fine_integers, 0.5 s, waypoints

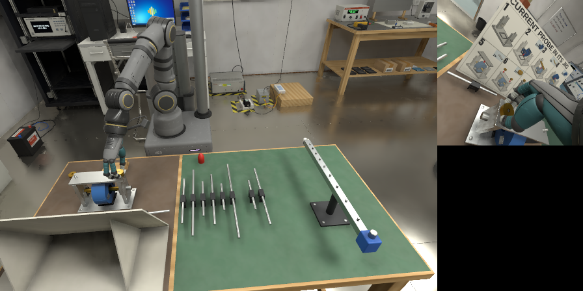R 444 -106 132, 0 1 -100, 94 -35 0, 20, tips 9 24 103, 18 55 105, 3 58 105. Base. Camera 1022 159 637, -80 5 -60, 9 100 -2
44398,-10599,13159,-25736,-17912,-39,1994,889,2376,10338,1821,5494,10460,287,5764,10476,0,0,0

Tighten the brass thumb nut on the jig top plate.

44581,-10797,13142,-30529,-7381,-42,459,1287,2915,10256,1739,5164,10423,346,5645,10453,-2,-13,-2
